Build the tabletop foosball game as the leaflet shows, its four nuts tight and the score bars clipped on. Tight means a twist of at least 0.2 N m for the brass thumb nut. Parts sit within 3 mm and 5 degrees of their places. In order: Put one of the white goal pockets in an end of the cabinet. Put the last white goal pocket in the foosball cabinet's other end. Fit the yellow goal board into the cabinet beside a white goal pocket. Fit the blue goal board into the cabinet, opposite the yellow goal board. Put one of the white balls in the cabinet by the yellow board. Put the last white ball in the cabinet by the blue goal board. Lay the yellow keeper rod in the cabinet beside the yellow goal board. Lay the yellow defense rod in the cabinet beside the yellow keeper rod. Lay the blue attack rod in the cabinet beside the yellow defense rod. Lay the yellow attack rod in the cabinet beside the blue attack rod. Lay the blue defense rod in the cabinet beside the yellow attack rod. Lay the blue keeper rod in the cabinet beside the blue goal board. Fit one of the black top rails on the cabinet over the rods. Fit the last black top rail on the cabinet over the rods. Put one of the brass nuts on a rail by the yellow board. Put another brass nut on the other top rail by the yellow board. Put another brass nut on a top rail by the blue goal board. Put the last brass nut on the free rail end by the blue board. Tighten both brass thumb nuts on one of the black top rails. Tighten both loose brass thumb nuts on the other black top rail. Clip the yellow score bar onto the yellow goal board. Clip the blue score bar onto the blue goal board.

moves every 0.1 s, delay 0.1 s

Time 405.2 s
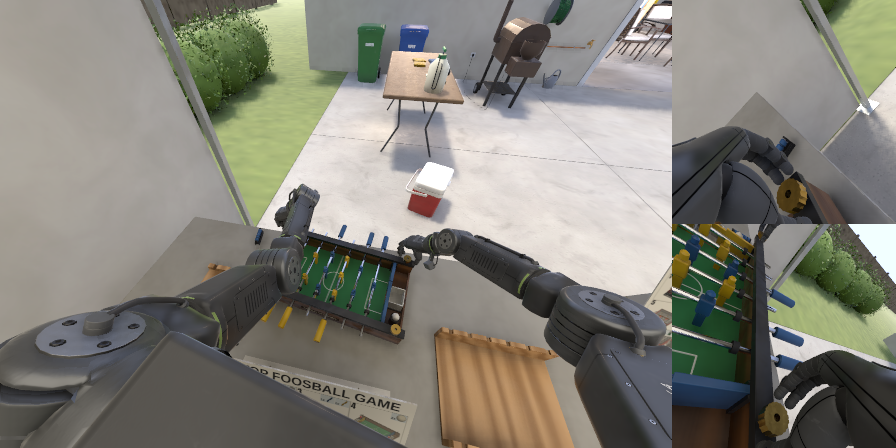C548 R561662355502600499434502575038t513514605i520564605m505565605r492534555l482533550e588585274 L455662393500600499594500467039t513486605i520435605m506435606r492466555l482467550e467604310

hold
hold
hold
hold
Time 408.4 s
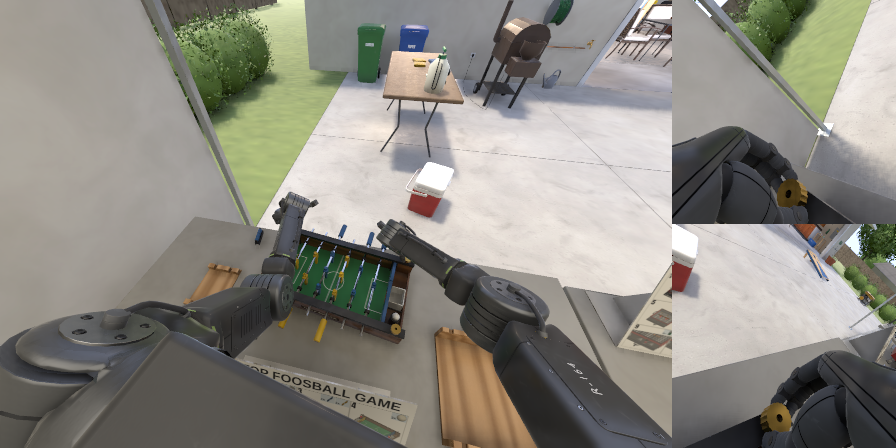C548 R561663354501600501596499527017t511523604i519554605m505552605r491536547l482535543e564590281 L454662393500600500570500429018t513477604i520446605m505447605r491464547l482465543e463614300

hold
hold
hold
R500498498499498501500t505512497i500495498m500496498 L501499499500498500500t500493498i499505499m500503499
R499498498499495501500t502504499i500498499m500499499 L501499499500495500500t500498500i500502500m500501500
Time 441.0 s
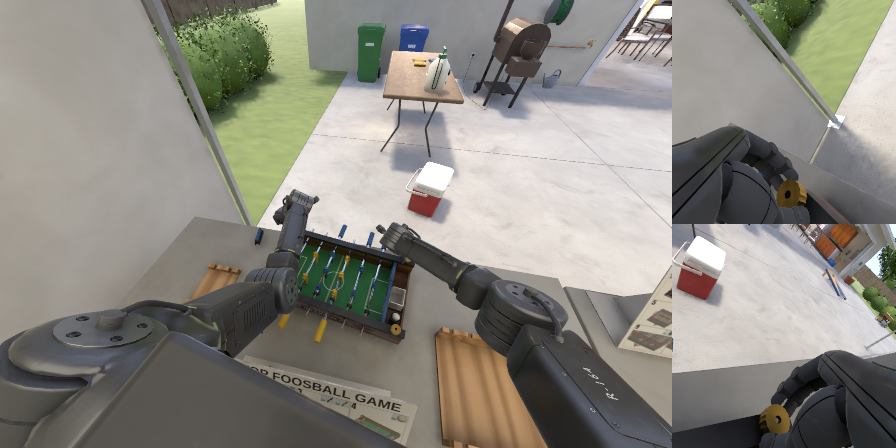C548 R561662354501600500589499546022t511521605i520556606m505555605r492535547l482535543e571591279 L455662392500600499581500441022t514478605i521445605m505443605r492466548l482465543e466612302

R500499497500437501500t501493500i500508500m500509500r500500503l500499503 L500498498500491500500t499507500i499491500m500493500r500500503
R500499497500435501500r500499503l501498505e542484484 L500498499500491500500i499493500l500501504
R500500497499436501500t501497500m500504500r500499505l500499503 L500498498500491500500r500500505l500501503
R500499498500440501500l501498503 L500499499500492500500l501502503
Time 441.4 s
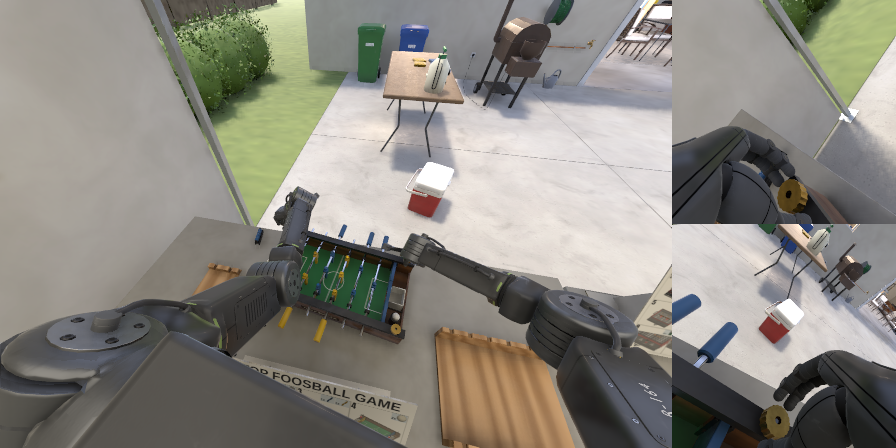C548 R560662354501600500540500592036t512515605i520564606m505563605r492535550l482534545e587587273 L455661393500600500587500451036t513485605i520436605m505436606r492466550l481466545e467609305

R500499499500446501500r500500504l500499502 L500499499500493500500r500500504l501501503
R501498500501452501500r500500502l501499502 L499499499500493500500r500500502
R502497502501457501500r500500502 L499499499500493500500r500500502
R501497503501460501500l500500501 L499500499500493500500l500500501
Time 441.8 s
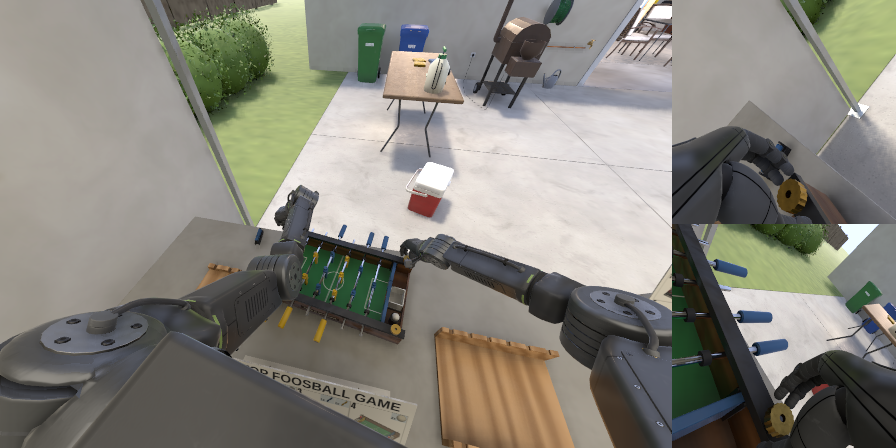C548 R560663354501600498477502597039t512513605i520565606m505564605r492534554l482532549e593581273 L455662393500600500591500459038t513486605i520436605m505436606r492466554l482467549e467607307

R499498502501458501500 L499500499500493500500l500500501
R498500500501453501500 L500501498500493500500
R498500498501459502500 L500500498500494500500
R498500497501473502500
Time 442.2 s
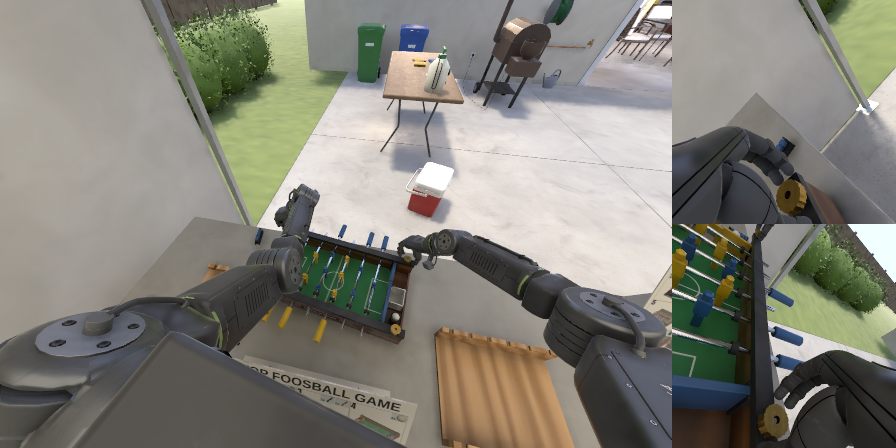C548 R560663355502600499436502577039t512513605i520565606m505564605r492534555l482532550e588585273 L455662393500600500594500466038t513486605i520436605m505436606r492466556l482467550e468604310

Rt500501500
hold
hold
hold
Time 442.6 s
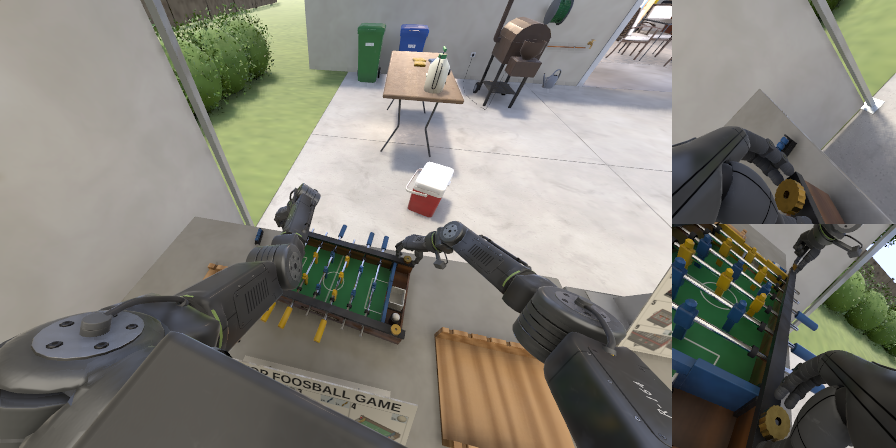C548 R560663355500600500420500559038t512514605i520565606m505564605r492534555l482532550e582588275 L455662393500600499595500469038t513486605i520436605m505436606r492466556l482467550e468603310

R500498498501501500500t500504500i500496500m500497500 L500499498500501500500t500496500i500504500m500504500
R500498498501503500500t500506500i500495500m500495500 L500499498500503500500t500495500i500505500m500505500
R501499497500504500500i500494500 L500499498500504500500t500495500i500505500m500506500
R501499497500504500500t500506500i500494500m500495500 L500498498501505500500t500495500i500505500m500506500
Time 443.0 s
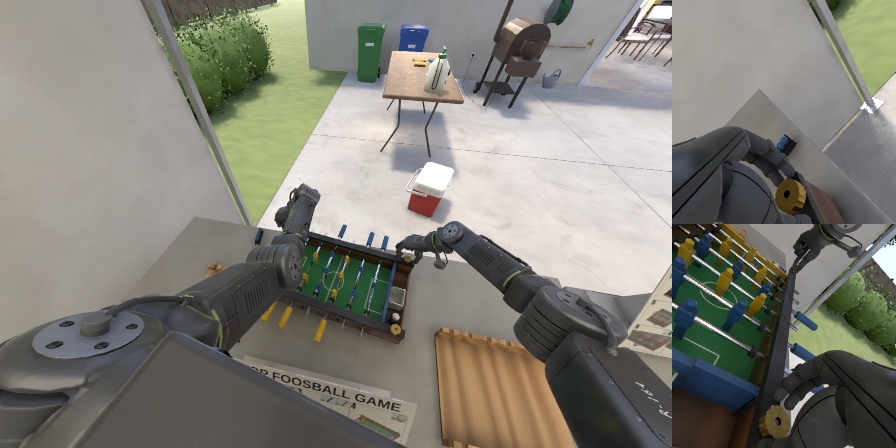C548 R560663355500600500420500560032t512517605i520562606m505562605r492534555l482532550e583588275 L455662393500600499595500469032t513483605i520439605m505439606r492466556l482467550e468603310

R500499498500504500500t500505500i500494500m500495500 L500498498501504500500t500495500i500505500m500506500
R500499498500505500500t500501500i500494500m500495500 L500499498500505500500t500495500i500505500m500506500
R500499499500506500500i500494500m500495500 L500499499500506500500t500495500i500506500m500506500
R500499498500509500500i500494499m500495500 L500500499500507500500t500499500i500502500m500502499
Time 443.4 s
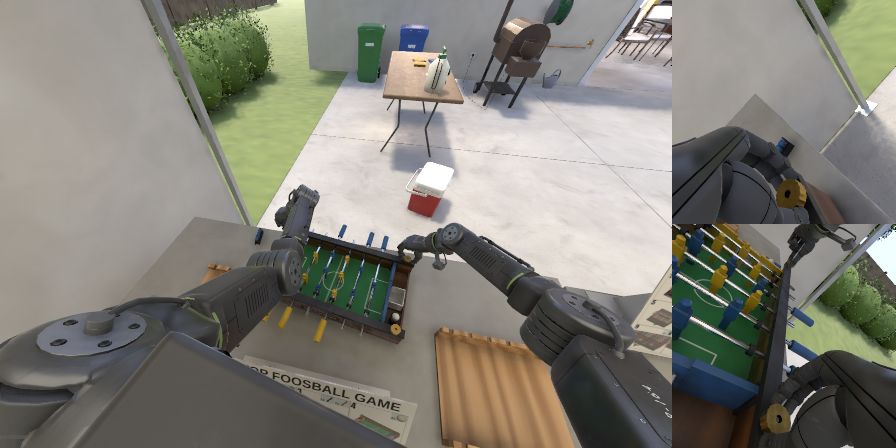C548 R560663355500600500423500564022t512520605i520555606m505556605r492534555l482532550e585588274 L455662393500600500593500464021t513478605i520444606m505445606r492466556l482467550e467605309

R500499498500519499500i500499499m500495500 L500500499500508500500t500493498i499504499m500504498r500500499l500500499
R501499497500531499500t501504499i500497499m500499500 L501499498500508500500t501487496i499505498m500506497r500500497l500500498
R501500497500539500500t501510498i499495499m500498499 L501498499500508500500t501484495i499507498m500507497l501500498
R500500496501541501500t502515496i499492498m500494497r500500498l501501498e514483499 L500498498501508500500l501500498
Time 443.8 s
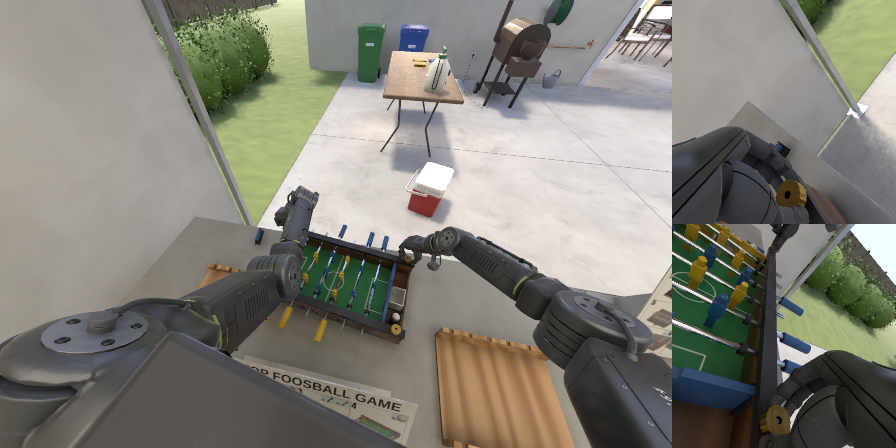C548 R561663355501600499436501577021t512520605i520553605m505553606r492534555l482532550e589586273 L455662393500600499590500456019t513477605i520445606m505446605r492466554l482467549e467607307

R499500496501542501500t502516496i498489497m500491496e507494498 L500498498501509500500t500489497m500506498r500500498l501499498
R499500496500549501500r500500497 L500498498500510500500r500500498
R500499497501558500500m499490496l500500498 L501498498500510500500r500500498l500500498
R500498497502565500500m499489495r500500498 L501499498500510500500i499506498r500500498l500500498
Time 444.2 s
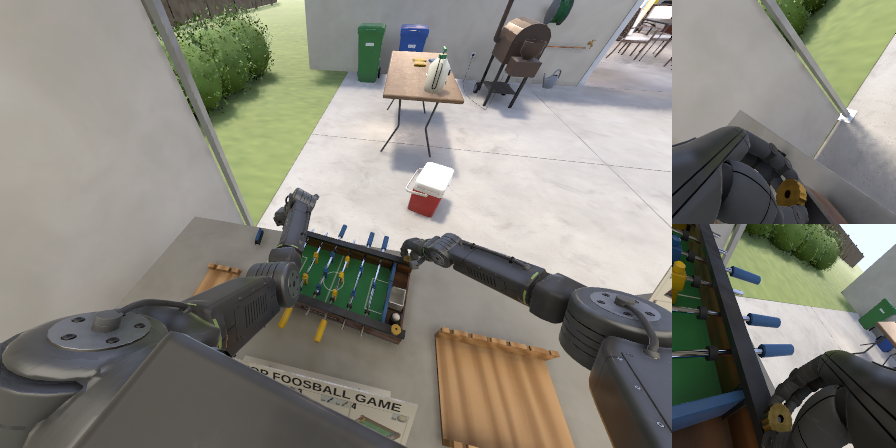C548 R560663354501600498478502598018t511524604i521553606m506555606r492534553l483533548e593583272 L455662392500600500585500448018t513477604i520445606m505446606r492466552l483467547e467610304

R501498497502568499500r500500498l500500498e470523507 L500499498501510500500
R501499496502568499500e460515516 L500499498500511500500t501487497i499507498m500507498r500500498l500500498
R501499496501568499500t503513496r500500498l500501498e450510522 L500499498500511500500t500489497r500500498l500499498
R501499496500568499500e439507524 L500499498500511500500r500499498
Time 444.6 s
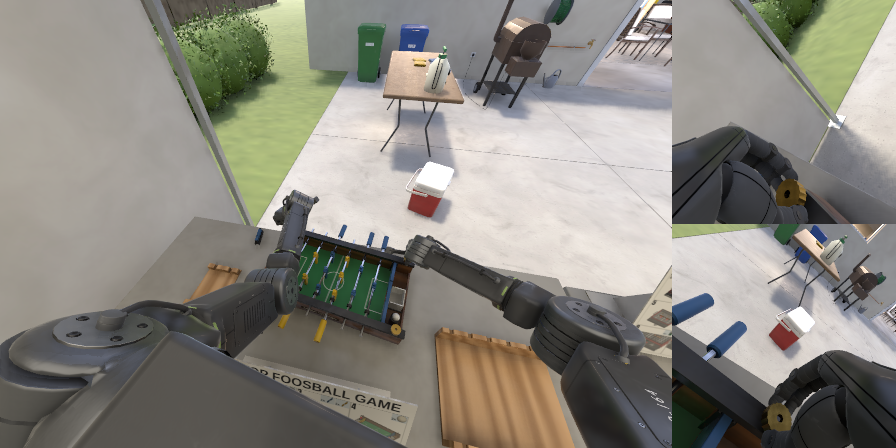C548 R560663354499600499549501587018t512524604i521553606m505555605r492534551l482533546e586590272 L455662392500600500578500438018t513477604i520445605m505446606r492466550l482467544e466612301

R500499495499565499500r500500498l500501498e432501525 L501499499500510500500m500506497
R499499495499548499500m500492497r500501498e444496520 L501499499500507500500l500499500
L501499498500504500500
Li499506498m501505498r499499499l500499500
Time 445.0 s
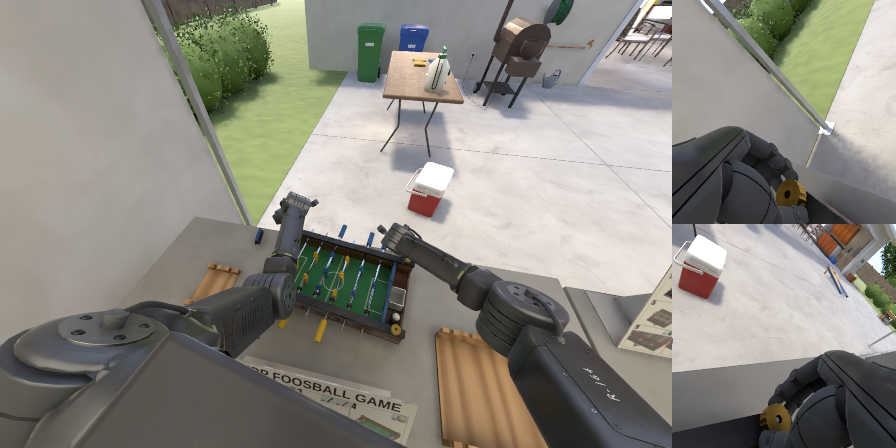C548 R561663354499600500594501535018t514522604i521552606m505553605r492534549l482534544e568591280 L455662392500600499571500430018t513477605i520446605m505447605r492465548l482466543e465614300

Lt501486496m501506498
Rt500514496r499501499l500501499 Lt501485496i498507498m500507498
Lt501484496i498508498m500508497
R500499498500500500500
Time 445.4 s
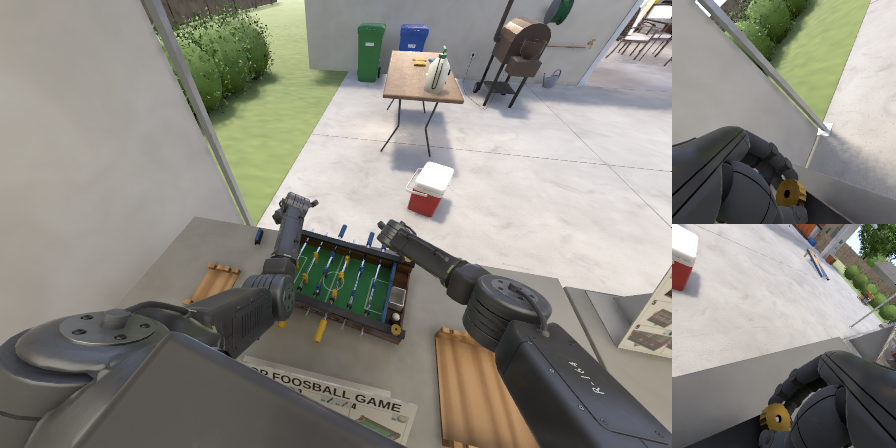C548 R561663354500600500596500527018t514523604i521553606m506553605r492535547l482535543e564590281 L455662392500600499570500429018t513476604i520445605m505446606r491464547l482465543e464614299

hold
Lt502485495i499509497
hold
R501499498500500500500
hold
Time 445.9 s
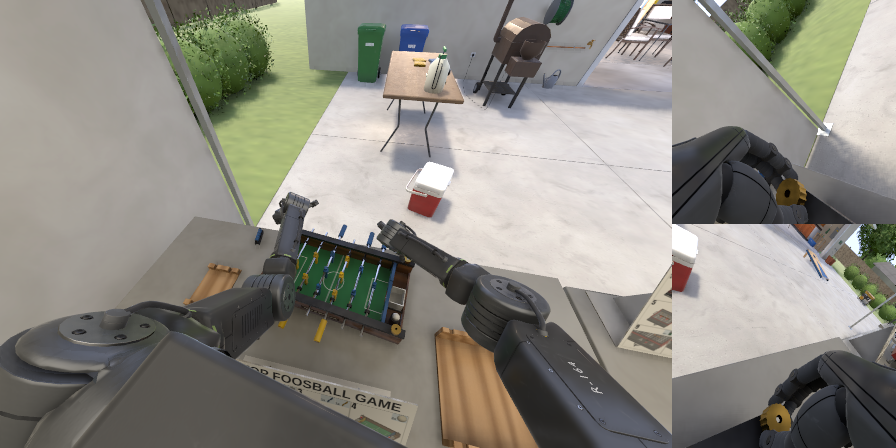C548 R561663354501600501596499527018t513522604i521552606m506553605r491535547l482536542e564590281 L455662392500600499570500429018t513476604i521445605m506446606r491464547l482465543e464614299

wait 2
R500498497500498500500t500510498i498493498m499494498 L501498499500498500500t501489497i499506498m500506498
R500498496499495501500t500503499i500498499m500498499 L501498498500495500500t500497500i500502500m500502500
R500497496499488501500t500499500i500501500m500501500 L501497499500488500500t500501500i500499500m500499500
R500497496499479500500t500499500i500501500m500501500 L501497499501482500500t500501500i500498500m500499500
R500496498500464500500t499498500i499501500m500502500 L501497499501482500500t501501500i500498500m500498500
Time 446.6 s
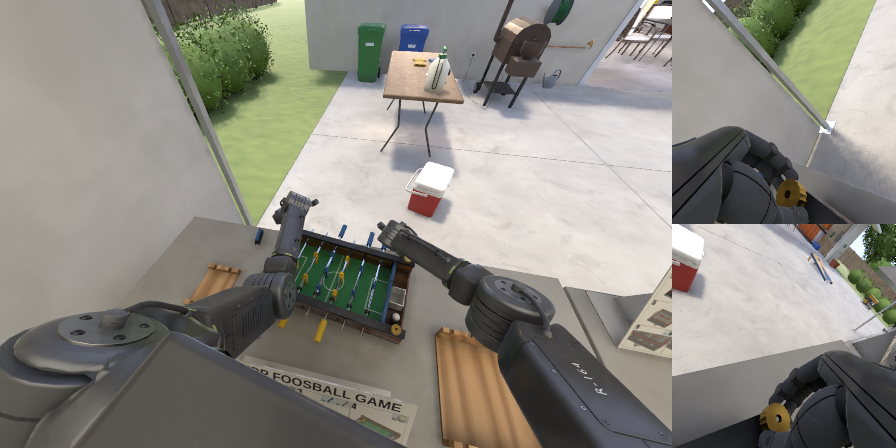C548 R561663354500600500595500531020t514522604i521554606m506554606r491535547l482536542e566590281 L455662392500600499573500432020t512478605i521445606m506445606r491464547l482465543e465613300

R501497499500450500500t499497500i499501500m500502500e549492485 L501497499500485500500t501502500i500497500m500498500
R501497499500440501500t500494500i499506499m500506500r500500501l500500501 L501497498500489500500t501506500i500494500m500493499r500500501l500500501
R500498499500436501500t500492500i500511499m500509500r500500503l500499503 L500498498500490500500t500508500i499493500m500490499r500500503l500502502
R500499498500434501500t500495500i500509499r500499503l501498505e541483485 L500498498500491500500t500506500i499494500m500493499r500501503l501502505
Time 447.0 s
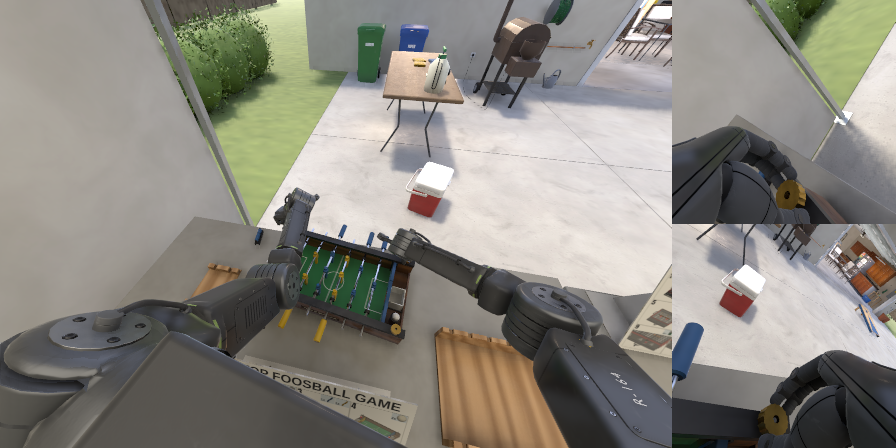C548 R561662354501600500570500571026t513518604i520557606m505558606r491535547l482536543e580588277 L455662393500600500585500447027t513481605i521441605m506442606r491464547l482465543e467610304

R500499498500435501500i500504500r500499505l500499503 L500499498500491500500r500502505l500501503
R500499498500440501500l501499504 L499499498500492500500r500500503l500500502
R500499498500447501500i500499500r500500503l501499503 L500499499500493500500m500501500r500499503l500500501
R500498500501453501500t500501500 L500499499500493500500r500500502l500500501
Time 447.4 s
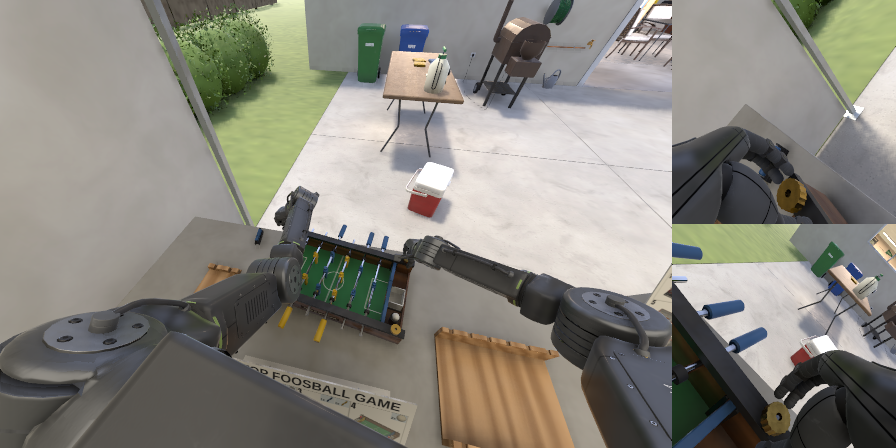C548 R560663354501600498505502600039t513513604i520565606m505565606r491534552l482534547e592583273 L455662393500600500589500455039t513486605i520435605m506435605r491466552l482466547e467608306

R501498502502459501500r500500502l500500501 L500500499500493500500r500500502l500500501
R501498503502462501500l500500501 L499500498500493500500t500499500l500500501
R501498502501459501500 L499500498500493500500r500500501
R500500500501452501500 L499500498500493500500l501500501
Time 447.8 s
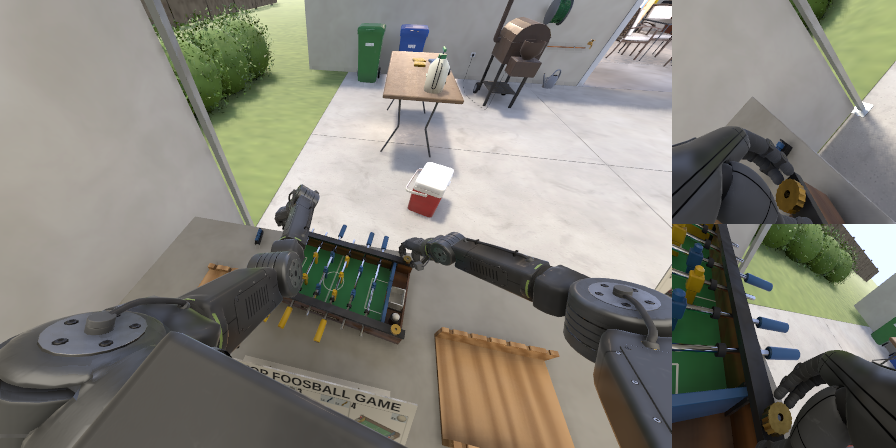C548 R561663354501600499457502590038t513514604i520564605m505565606r491534555l482533550e592579274 L455662393500600500593500463039t513487605i520435605m506436605r491465554l481466548e468606308

R499500498501457502500 L500500498500494500500r500501501
R498501497501472502500
R497500497501487501500
Ll500501501
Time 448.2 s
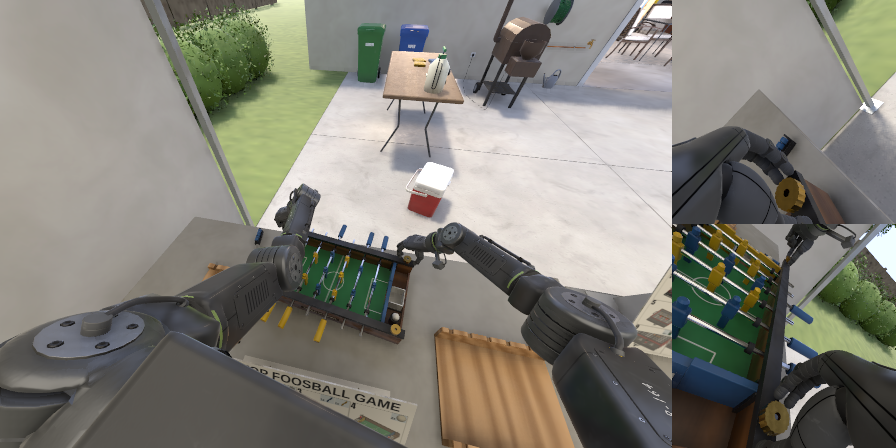C548 R561663355500600499422500562038t513514604i520565605m505565606r491534555l482533550e584588275 L455663393500600500595500469038t513486605i520435605m506436605r491466555l482466549e468604310

hold
hold
R500499498500501500500t500503500i500496500m500496500 L500498498500501500500t500496500i500504500m500503500
R500499498500503500500t500505500i500495500m500494500 L500498499500503500500t500495500i500505500m500504500
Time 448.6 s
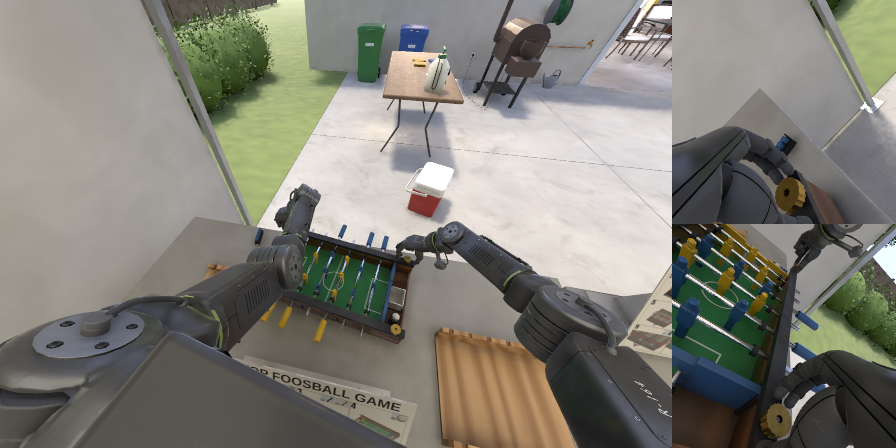C548 R560663355500600500419500559038t513514604i520565605m505565606r491534555l482533550e583588275 L455663393500600500595500469038t513486605i520435605m506436605r491466556l482467550e468603310

R500499498500504500500i500494500m500494500 L500498499500504500500t499494500i500505500m500505500
R500498498501504500500t499504500i500494500m500494500 L500499499500505500500t499495500i500505500m500504500
R500498498501504500500t499504500i500494500m500494500 L499499499500504500500t500495500i500505500m500504500
R500498497500505500500t500504500i500494500m500494500 L499500498500505500500t500495500i500505500m500504500
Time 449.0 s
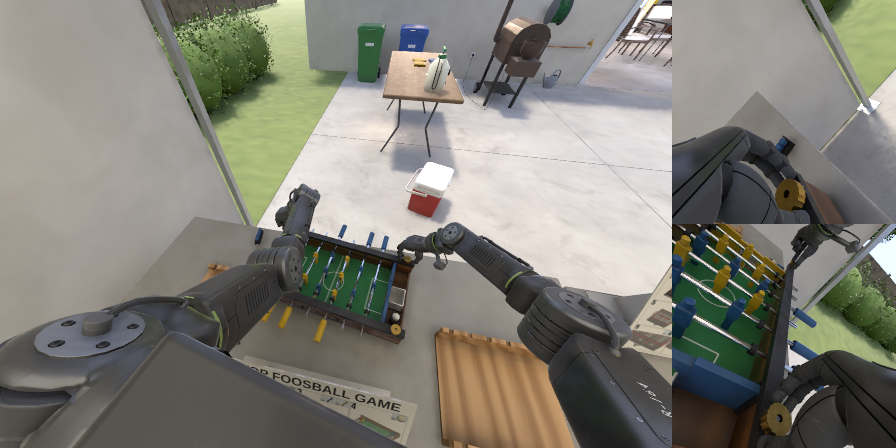C548 R560663354500600500422500562027t513519605i520558606m505558606r491534555l482533550e584588275 L455662393500600499594500466027t512480605i520441605m506441605r491466556l482467550e468604309

R500498497500506500500t500505500i500494500m500494500 L499499499501506500500t500495500i500505500m500504500
R500499497500509500500t500502500i500499500m500499499 L500499498501507500500t500500499i500506500m500504501
R500499497500519500500t501505499i499496499m500495498 L500499498500508500500t500497499i500502500m499500500
R500499497500530499500t502511497i498494498m499493497r500500498l500500498 L501499498500508500500t500491498i499502499m500502499r500500499
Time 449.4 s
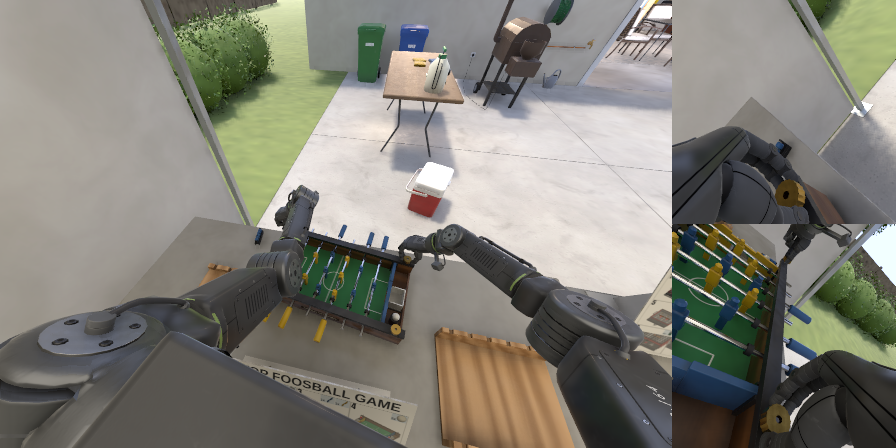C548 R560663354500600500426500567021t512521605i521554606m506555607r491534555l482533550e586587273 L455662393500600500592500460020t513478605i520446606m506445605r491466556l482467550e467606308

R500499497500537500500t502515495i498491497m499490496 L501499498500508500500t500485497i499505498m500504498r500500497l501500498
R500499496500539500500t502514496r500500498l501500498 L500499498500508501500t501482495i499508497m500507497
R499499496500538501500r500500498l501501498e506484503 L499498498500508500500
R499499496500544501500r500500498e502502498 L499498498500509500500t500484495i499509497m500508497r500500498l501500498
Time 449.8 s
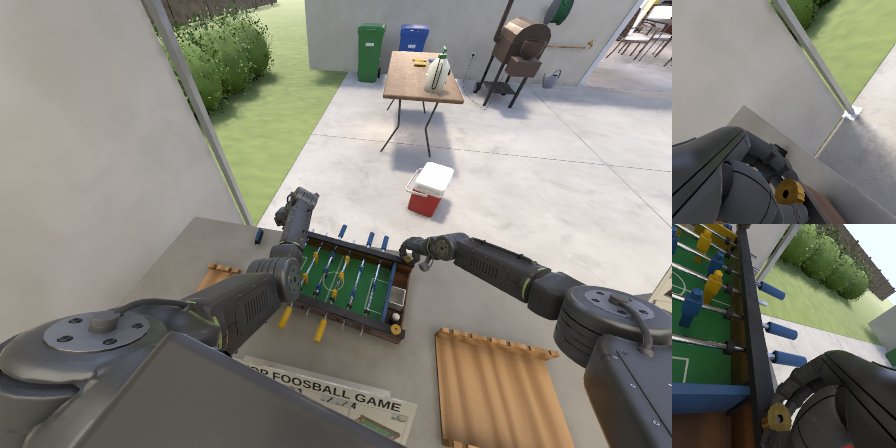C548 R560663354501600499454501589018t512524604i520554606m505554606r491534553l482533548e592581273 L455663393500600499588500452018t513476605i520446606m505444605r492466553l482467549e467608306

R500499497501553500500r500500498l500500498e496518494 L499498497501510500500r500500498
R500498498502561500500 L499498497501510500500r500500498l500500498
R501498498502566499500t503511497i498490497r500500498l500500498e474524505 L499498498501510500500
R501498498502568499500 L499499498500510500500i498508498r500500498l500500498
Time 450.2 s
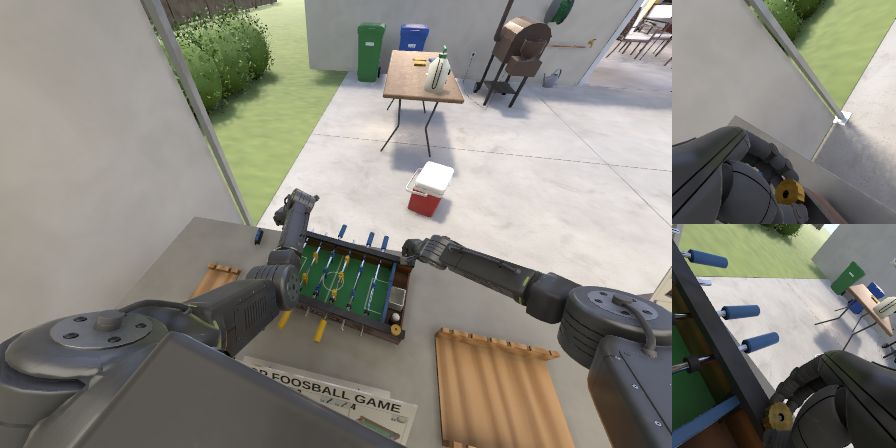C548 R560663354500600498506502600018t512525604i520555606m504555606r491534551l482533546e591583272 L455662392500600500582500443017t513476605i521447605m506445605r492466551l483467546e466611302

R501498498501569499500 L499498498500511500500
R500498498501569499500r500501498l500501498e441513521 L499498498500511500500
R500498498500569499500 L499498498500511500500r500499498l500499499
R500498497500554498500t500514496m500494497 L499498498500508500500
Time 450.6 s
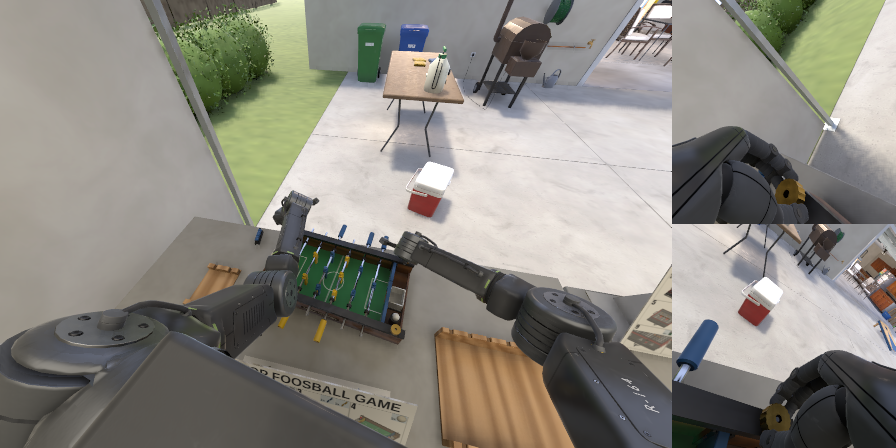C548 R561663354499600500573501568018t513523604i520554606m505552605r492534549l482534544e579590276 L455662392500600500575500434018t514476605i520446606m506445605r492467550l482467545e465613300

R499498496499533499500
Rt503515496i499493498m501495498r500501499
Lt498483495r500499499l500499499
R500498496
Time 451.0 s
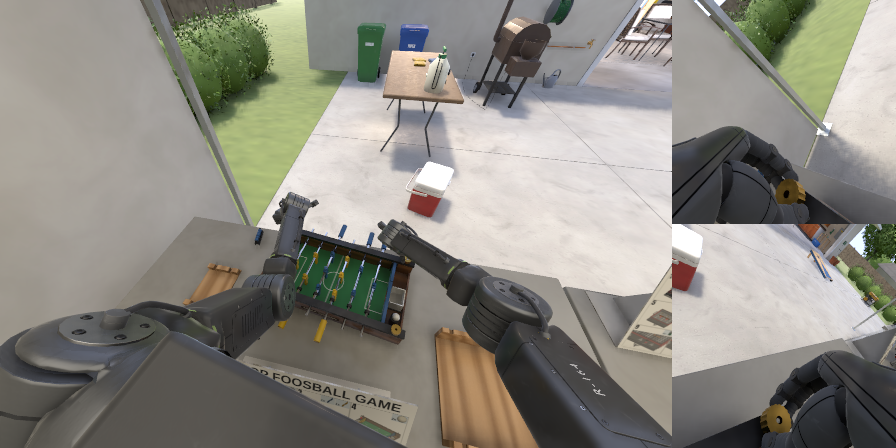C548 R561663354499600500596501527018t511523604i520553605m505553605r492535548l482535543e564590281 L455663392500600499570500429018t514476605i520446606m506445605r492466548l482466544e464614299

Rt502511497i499493498m500495498
Rt501506499i499496499m500497499 Lt499489497i499505498m499504498
R499498497500498499500t500501500i500499500m500499500 L499498498501497500500t500497500i500501500m500501500
R499498497500494499500t500499500i500501500m500501500 L499497497501493500500t500501500i500499500m500499500
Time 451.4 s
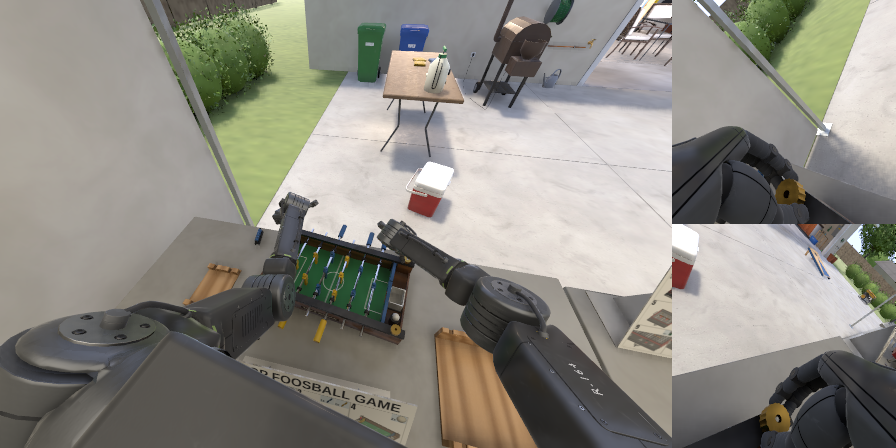C548 R561663354500600500596500527019t512522604i521554606m506554606r492536547l482535543e564590281 L455663392500600499570500429018t514476605i520446605m505445605r492465547l482465543e464614299

R500497497500486500500t500499500m500501500 L499497498500486500500t500501500i500499500m500499500
R500497498500476500500t500498500i499501500m500502500 L499497498500482500500t500501500i500498500m500498500
R501497499500461501500t500497500i499501500e544495488 L500497498500482500500t500502500i500498500m500497500
R500497499500448501500t500493500i499507499m500508499r500500501l500500501 L500497498500486500500t499506499i500493500m500493500r500500501l500501502
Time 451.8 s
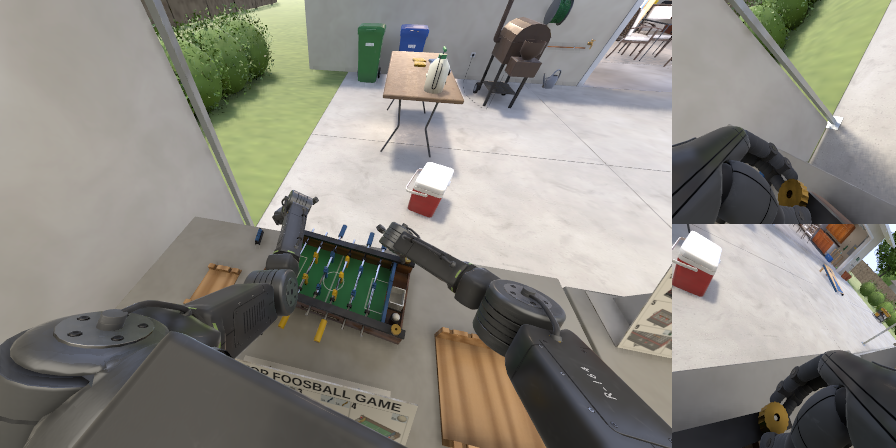C548 R561662354500600499590500543023t512521604i521557606m506556606r492536547l482535543e569591280 L455662392500600500580500440023t514479605i520444606m505443605r492465547l482465543e466613301

R500498498500440501500t500493500i500509499m499511499r500497503l501498502 L500498499500489500500t499509499i500491500m500492500r500502503l501502503
R500499498500436501500i500507499m499508499r500498505l500499504e548486482 L500498499500491501500t499506499m500495500r500501505l500501504
R500499498500435501500t501498500m500503500l500499503 L501499499500491501500t499503500i500497500
R500499498500436501500m500499500e530479491 L501499499500492500500t499500500r500500502l500500502
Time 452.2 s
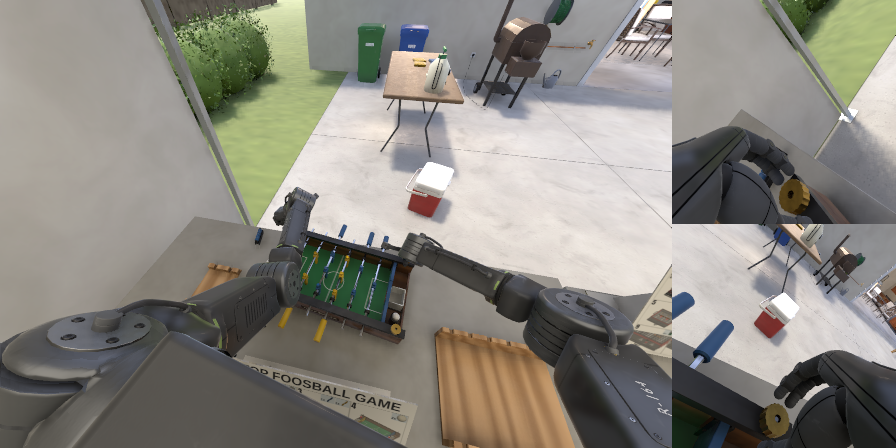C548 R560662354501600499545501589039t512514604i520565605m505566605r492534551l482533546e585588275 L454662393500600500587500451038t513486604i520435606m506436605r492466551l482467546e467610304

R500499498500441501500r500500502l500500501 L500499499500492500500r500500502
R501498499501447501500i500499500l501500501 L500498499500493500500l500500501
R502498500501453501500r500500502 L500499499500493500500r500500502l500500501
R502497502502458501500r500500502l500500501 L500500499500493500500r500500502l500500501
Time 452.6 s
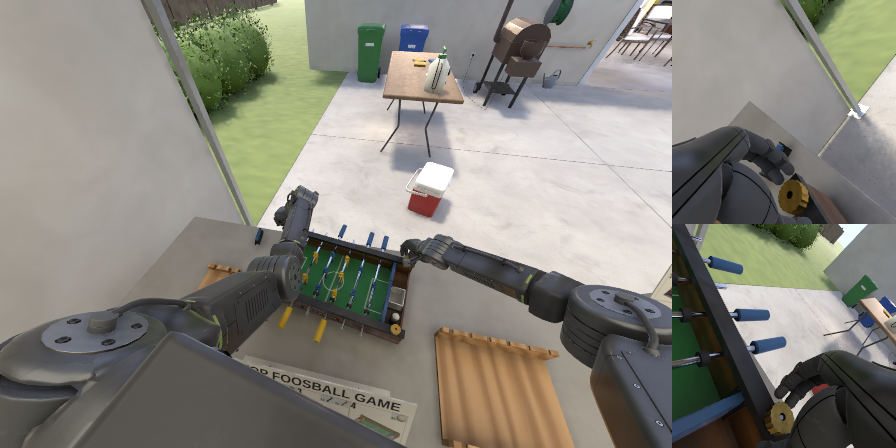C548 R560663353501600498481502598038t513514604i520565605m505565605r492534553l482533548e592581273 L454662393500600500591500458038t513486605i520435606m506436605r492466553l482467548e467607307

R501497503502460501500l500500501 L500501499500493500500l501500501
R500498502501456501500l500500501 L500501499500493500500l501500502
R500499500501452501500r500500501l500500501 L500500498500493500500
R498500498501461502500l500500501 L500500498l500500501
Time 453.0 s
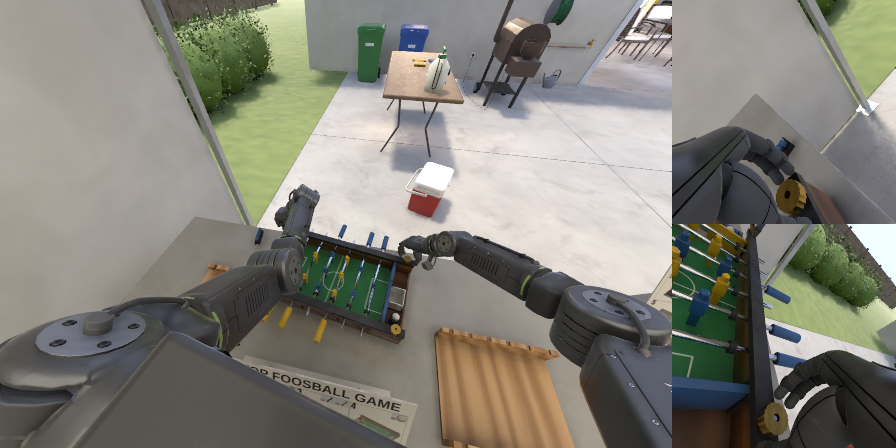C548 R561662355502600499438502579038t513514604i520564605m505565605r492534555l482533549e591583273 L455662393500600500594500466038t513486605i520435606m506436605r492466555l482467550e468605309

R498500497 L500500498500497500500
hold
hold
L500498498
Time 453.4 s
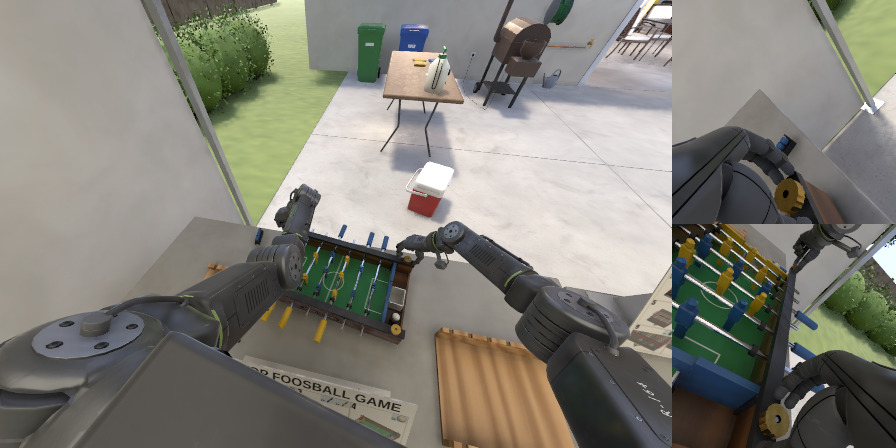C548 R561663354500600500420500559038t513514604i520564605m505565605r492534556l482533549e583588275 L455663393500600500595500469038t513486605i520435606m506436605r492466555l482467550e468603310

hold
Rt500505500i500496500m500495500 Lt500495500i500507500m500505500
R499499498500502500500 L500498498500502500500
R498499497500503500500t500505500i500496500m500495500 L500498498500503500500t500495500i500507499m500505500
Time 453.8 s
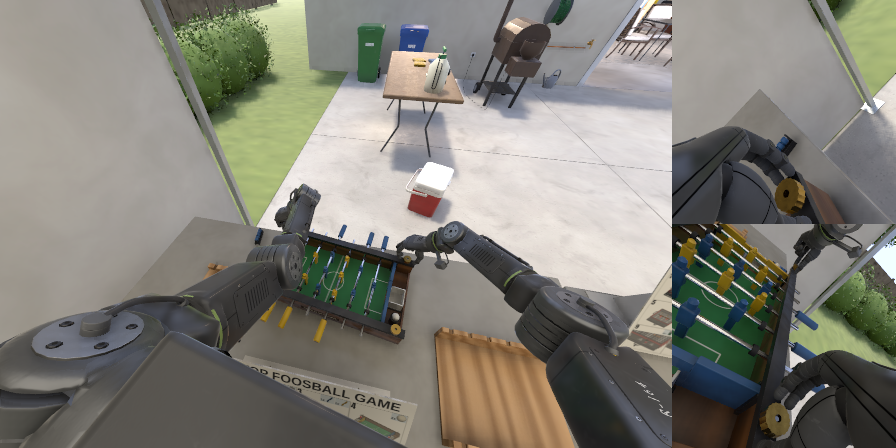C548 R560663355500600500420500559034t513516605i520562605m505562605r492534556l482533549e583588275 L455663393500600500595500469033t513484605i520439606m506438605r492466555l482467550e468603311

R499499497500504500500t500504500i500496500m500495500 L500498498500504500500t500495500i500508499m500505500
R499499497501504500500t500504500i500496500m500495500 L500499498500504500500t500496500m500505500
R500499498501504500500t500504500i500496500m500495500 L500499498500505500500t500496500i499503500m500505500
R500499498500505500500t500502500i500496500m500495500 L500499498500505500500t500495500i499499500m500505500
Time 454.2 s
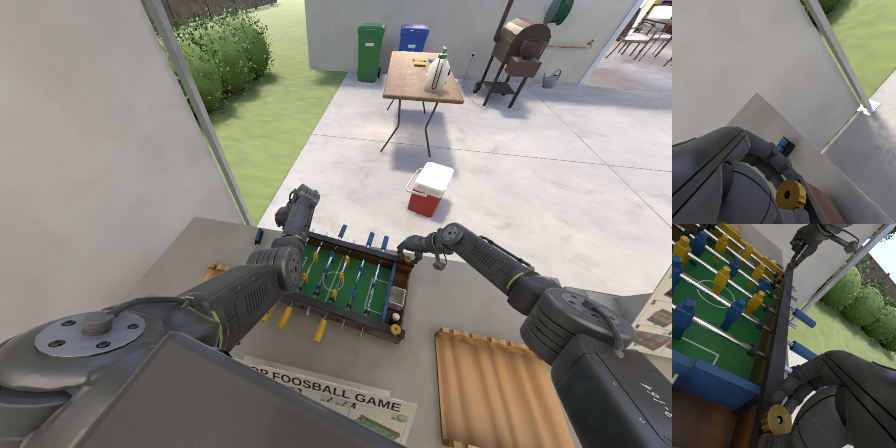C548 R560663354500600500422500563024t513520605i520557605m505556605r492534556l482533549e585588274 L455662393500600499594500465022t513479605i521445605m506444605r492466555l482467550e468604309

R499499498500507500500t500499500i500496500m500495500 L500499498500507500500t500498500i499502500m500501500
R499499499500513500500t500499500i500496500m500500499 L500499498500507500500t500493498i499506498m500503498r500500499l500500499
R500499499500524500500i500496500m500500499 L500499498500508500500t500490497i499508498m499505497r500500497l500500498
R501499498500534500500i500495500 L500499498501508500500l501500498
